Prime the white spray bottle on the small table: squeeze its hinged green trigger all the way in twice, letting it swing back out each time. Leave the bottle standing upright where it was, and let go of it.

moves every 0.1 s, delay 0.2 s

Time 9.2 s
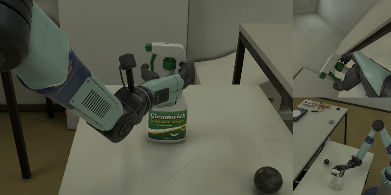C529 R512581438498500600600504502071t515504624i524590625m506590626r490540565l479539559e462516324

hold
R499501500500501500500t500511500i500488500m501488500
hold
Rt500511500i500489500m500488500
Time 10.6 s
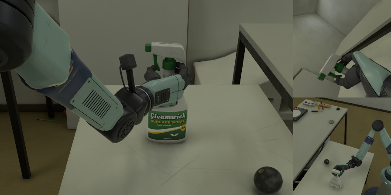C529 R514581438500500600600503500041t513519624i524575625m507574625r491540561l480539555e462516325

hold
hold
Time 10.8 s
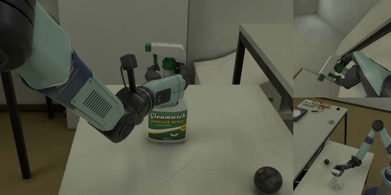C529 R514581438500500600600503500041t513518624i523575625m506573625r491540559l479539554e463516325

R500500500t503516497i499492499m500493498r500501500
Rt500501500i500500501m500499500r501500501l500500501
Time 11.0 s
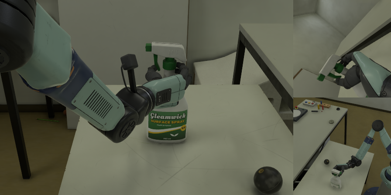C529 R514581439500500600600503500041t513518624i523575625m506573625r490540558l479539553e463516325

R500500500499499500500t500498500i500502500m500502500
R499500500t500497500i500504500m500504500
R498500500t501495499i500509499m500509499r500500502l500500502
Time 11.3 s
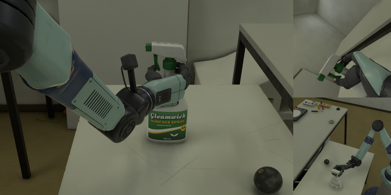C529 R514581439500500600600503500047t513514625i523577626m507575625r491540558l479539553e462516325

R497500500t501485499i500522499m500522499l500500503
R497500500t502478498i499527498m499533498r499501504l500500503
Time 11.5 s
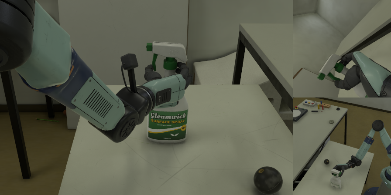C529 R514581439499501600600503501056t514508625i524580625m507579625r491540559l479539553e462515325

R496500500t502477496i500517499m500522500r499500504l500500503
Rt501490498m500509500r499501503l500500503
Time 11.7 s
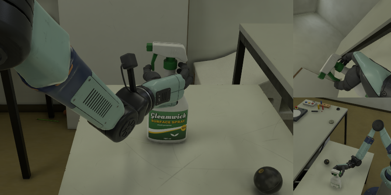C529 R513581439499501600600503501077t514500624i524594626m507592625r491540560l479539555e462515325

Rt500499500i501499500m500499501r500500502
R499500499t499503501r500500502
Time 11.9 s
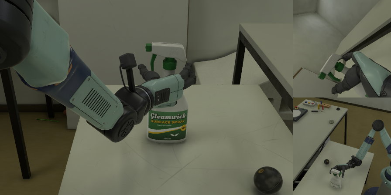C529 R512581439499501600600503501096t516485622i523606624m506609625r490540563l478539557e462515325

R499500497t500503501m500499500l501500501
R500499492i500504499e496501492
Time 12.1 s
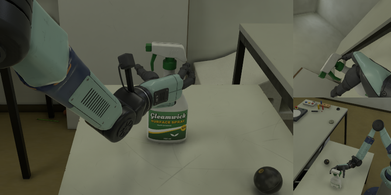C529 R512581439499501600600503501096t515485622i524602625m506607625r490540564l478539559e462515325

R500500486r500500501e493501487
R501500475e487500480
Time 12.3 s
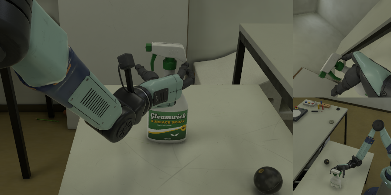C529 R512581438499501600600503501096t515487623i524602626m506607625r490540565l479539559e461515324

R500500465e480498475
R501499453e473497470
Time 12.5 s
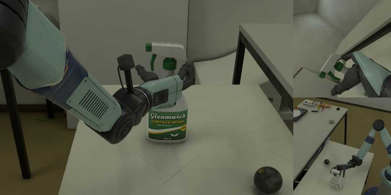C529 R512581436499501600600503501096t515488623i524604625m506607625r490540566l479539559e460515321

R501499447e469496468
R501500447e469496471
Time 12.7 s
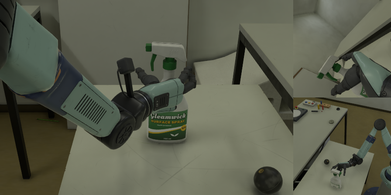C529 R512581430499501600600503501096t515488623i524605625m506607625r490540566l479539560e456514317

R500500453e472496476
R500500464
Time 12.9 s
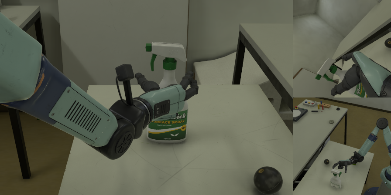C529 R512581421499501600600503501096t515488623i524605625m506607625r490540566l479539560e450514312

R500500475
R500500486
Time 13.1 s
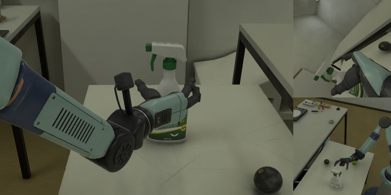C529 R512581413499501600600503501096t515488623i524605625m506607625r490540566l479539560e446513308

hold
R500500498
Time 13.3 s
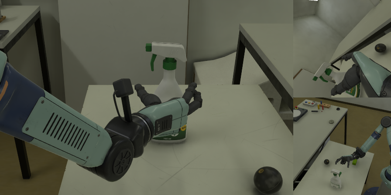C529 R512581409499501600600503501096t515488623i524605625m506607625r490540566l479539560e444513307

hold
hold
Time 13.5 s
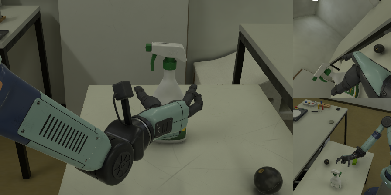C529 R512581408499501600600503501096t515488623i524605625m506607625r490540566l479539560e444512307

hold
hold
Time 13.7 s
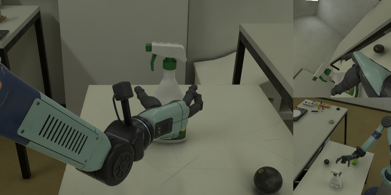C529 R512581408499501600600503501096t515488623i524605625m506607625r490540566l479539560e444513307

hold
hold
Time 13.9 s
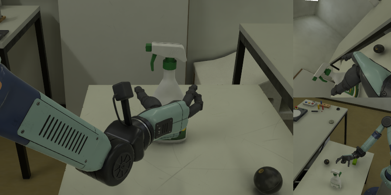C529 R512581408499501600600503501096t515488623i524605625m506607625r490540566l479539560e444513307

hold
hold
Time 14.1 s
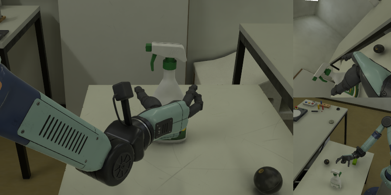C529 R512581408499501600600503501096t515488623i524605625m506607625r490540566l479539560e444513307

hold
hold
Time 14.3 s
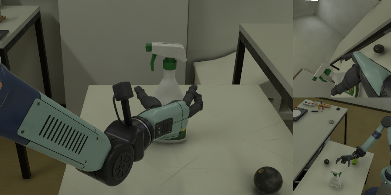C529 R512581408499501600600503501096t515488623i524605625m506607625r490540566l479539560e444513307

done
